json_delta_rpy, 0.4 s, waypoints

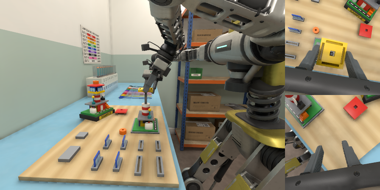R 379 -230 125, 23 44 -87, 88 -47 0, 42. L 381 -18 179, 50 1 -87, 3 -100 0, 57. Base. Camera 349 543 274, 8 -97 -22, -100 -8 0

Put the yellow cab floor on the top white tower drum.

{"left": {"position": {"x": -0.6, "y": 1.2, "z": -13.0}, "rotation": {"roll": 0.0, "pitch": 0.0, "yaw": -0.1}, "grip": 0.43}}
